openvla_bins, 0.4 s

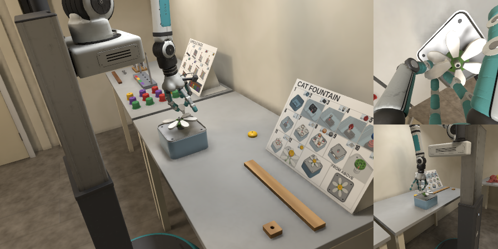R -26 -84 1303, 25 83 51, -93 35 -11, 30, tips 0 -22 149, 112 -36 130, 14 19 149, -15 17 148, -86 -28 147. Base. Camera 686, -14 -88 -45

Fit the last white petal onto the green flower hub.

110 136 132 127 101 104 24 128 128 128 128 128 128 128 128 128 128 128 128 128 128 128 128 128 128
